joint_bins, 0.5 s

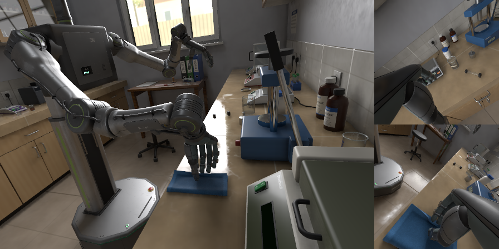R joints 48 26 48 54 -100 -92, 732 -345 27, 1 -11 -99, -5 99 -11, 14, tips 18 29 148, 25 61 147, 6 61 144, -15 66 145, -33 69 130. L joints 32 49 125 49 -108 35, 591 391 269, 0 0 -100, -100 0 0, 114, tips 18 13 147, 25 -124 148, 5 -124 149, -15 -125 145, -33 -123 122. Torso joints 751. Camera 903 -858 409, -31 87 -37, 95 29 -13

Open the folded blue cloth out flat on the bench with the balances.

128 128 128 128 128 128 6 128 128 128 127 125 126 128 124 124 128 128 128 128 128 128 128 128 128 128 128 128 255 128 128 128 128 128 128 128 128 128 128 128 128 128 128 128 128
